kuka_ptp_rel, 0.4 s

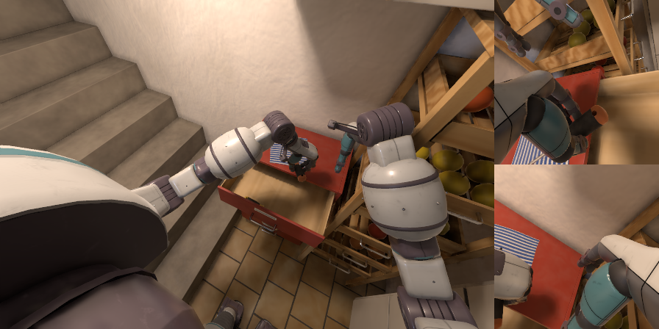R joints 40 17 -32 116 13 -103 37, 640 -55 319, 0 0 -100, 100 0 0, 119, tips 21 -14 152, 30 130 154, 6 130 155. L joints 32 28 -32 109 46 -77 -16, 609 68 198, 5 4 -100, -57 82 0, 24, tips 22 -35 153, 30 -80 154, 6 -78 155. Torso joints 568. Camera 94 36 812, 55 29 -78, 47 -88 0

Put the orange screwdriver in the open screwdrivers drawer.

R: PTP_REL {A1 0.00, A2 0.01, A3 0.02, A4 -0.05, A5 0.03, A6 0.04, A7 -0.02}
L: PTP_REL {A1 -6.23, A2 -0.83, A3 1.27, A4 7.79, A5 -14.00, A6 -3.19, A7 17.24}
L: GRIP(9.1)
